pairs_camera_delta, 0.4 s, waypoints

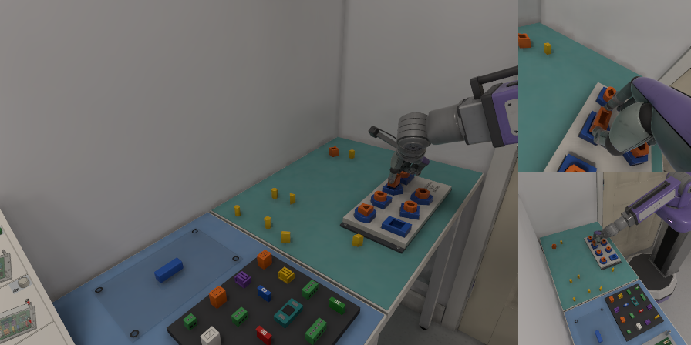R 373 14 905, -13 76 63, 69 -39 61, 5, tips 15 36 121, 15 81 123, 7 32 71, -8 28 64, -17 31 56. Base. Camera 1272, -6 -88 -47

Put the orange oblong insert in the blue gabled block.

position x=+0 y=+10 z=+6 rotation rx=+0.1 ry=+0.4 rz=+0.2 grip=-5 thumb thumb_x=+2 thumb_y=+18 thumb_z=-7 index index_x=+1 index_y=-17 index_z=-1 middle middle_x=+0 middle_y=+0 middle_z=+0 ring ring_x=+0 ring_y=+0 ring_z=-1 little little_x=+1 little_y=+0 little_z=+1 | base forward=+0 left=+0 turn_left=+0.0
